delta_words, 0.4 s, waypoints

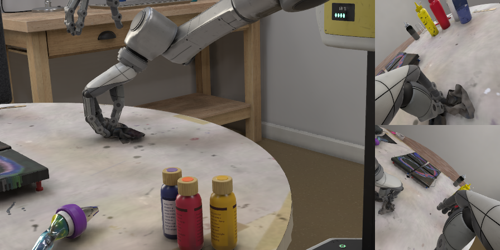R -218 145 1451, 0 100 0, -78 0 -62, 104, tips 9 -10 133, 25 112 135, 7 113 135, -11 113 131. L -188 341 1242, 0 100 0, 99 0 15, 0, tips 17 -43 134, 26 -56 136, 5 -53 136, -11 -52 131. Camera 357, -1 26 96, 100 5 0

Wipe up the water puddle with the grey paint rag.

R right 0 tipaway 0 L left 17 up 1 away 5 tipaway 0 open 1t503474488i495517493m500509495r500500500
